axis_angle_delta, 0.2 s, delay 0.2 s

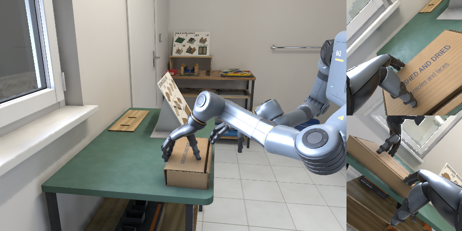R 469 -128 53, 34 -1 -94, 94 4 34, 96, tips 17 -13 122, 29 103 124, 6 107 125, -18 107 121. L 630 29 71, -7 0 -100, -99 15 7, 95, tips 17 8 123, 29 -104 124, 6 -104 125, -17 -99 121. Base. Camera 546 909 489, 13 -95 -29, -99 -13 -1

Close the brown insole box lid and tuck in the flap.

right position: -1.4 1.3 1.4; rotation: -0.16 0.96 0.23 4.1; gripper: 8.9; thumb: 0.0 0.0 0.0; index: -0.1 -1.2 0.3; middle: 0.0 -1.3 0.3; ring: 0.0 0.0 0.0
left position: 1.4 -0.9 1.0; rotation: 0.07 1.00 0.02 5.7; gripper: 8.5; thumb: 0.0 -0.6 0.1; index: -0.1 0.9 0.2; middle: 0.0 0.5 0.0; ring: 0.0 0.2 0.0
base: 0.0 0.0 0.0
